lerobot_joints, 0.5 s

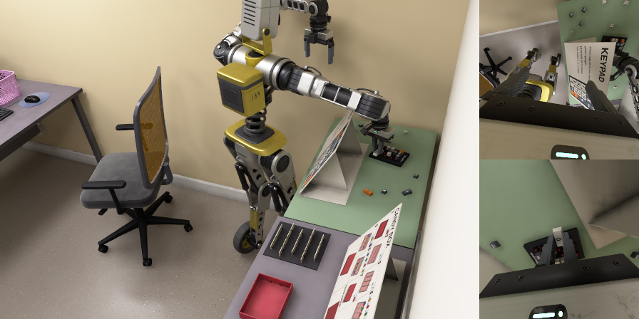R joints 56 91 -90 115 -105 59 25, 285 -425 62, 0 0 -100, -4 100 0, 15. L joints 125 -9 -82 86 125 -93 99, 260 -131 422, 0 0 -100, 0 -100 0, 110. Torso joints 478. Base. Camera -1010 -1199 1197, 47 64 -61, 74 -66 -12
{"right_j1.pos": 56.1, "right_j2.pos": 91.3, "right_j3.pos": -90.4, "right_j4.pos": 114.6, "right_j5.pos": -105.0, "right_j6.pos": 59.2, "right_j7.pos": 25.3, "right_grip.pos": 14, "left_j1.pos": 125.3, "left_j2.pos": -9.1, "left_j3.pos": -82.3, "left_j4.pos": 85.8, "left_j5.pos": 124.7, "left_j6.pos": -93.5, "left_j7.pos": 98.6, "left_grip.pos": 100, "t1.pos": 477.9, "forward.pos": 0.0, "left.pos": 0.0, "turn_left.pos": 0.0}

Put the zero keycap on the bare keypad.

{"right_j1.pos": 58.4, "right_j2.pos": 77.1, "right_j3.pos": -86.4, "right_j4.pos": 104.9, "right_j5.pos": -104.8, "right_j6.pos": 65.8, "right_j7.pos": 22.7, "right_grip.pos": 11, "left_j1.pos": 125.3, "left_j2.pos": -9.1, "left_j3.pos": -82.3, "left_j4.pos": 85.8, "left_j5.pos": 124.7, "left_j6.pos": -93.5, "left_j7.pos": 98.5, "left_grip.pos": 100, "t1.pos": 478.0, "forward.pos": -0.2, "left.pos": 0.0, "turn_left.pos": 0.0}
